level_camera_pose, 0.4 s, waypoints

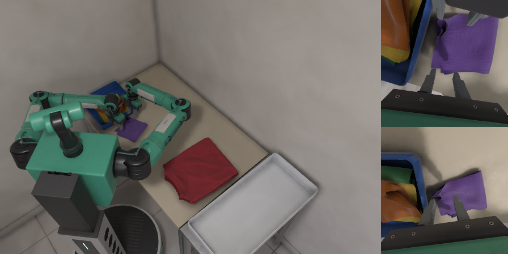R -363 1474 1251, -16 97 -20, 78 0 -63, 39. L -433 1476 1159, 1 100 0, 79 -1 -61, 38. Base. Camera 1543, 0 79 61, 100 0 0
R409868563484597480578500437039 L392869540501600500579499439038 B500500500

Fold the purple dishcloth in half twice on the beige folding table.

R410867562484597480578500437039 L392868540500600499578499438038
